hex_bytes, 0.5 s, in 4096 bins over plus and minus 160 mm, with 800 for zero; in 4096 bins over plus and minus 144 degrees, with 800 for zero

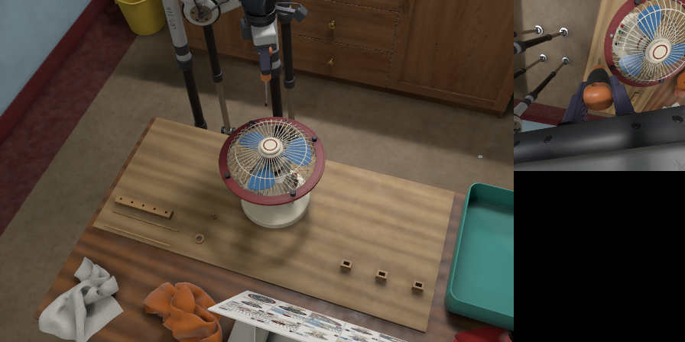R -59 903 921, -2 100 0, 15 0 -99, 31. Base. Camera 1297, -7 83 56, 100 8 0

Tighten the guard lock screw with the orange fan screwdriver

9D39D87F57FC7FB72CFFF800800800
